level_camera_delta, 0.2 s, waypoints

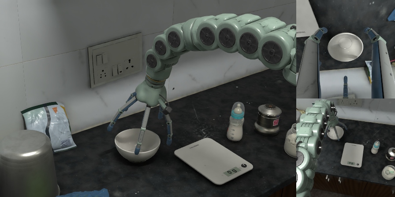R 4 767 1274, -19 96 22, -90 -25 34, 182, tips 0 -100 191, 95 -31 192, 59 81 192, -59 81 192, -95 -31 192. Camera 884, 2 46 89, 100 -4 0

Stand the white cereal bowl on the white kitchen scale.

R497513502t500500500i500500500m500499500r500499500l500500500
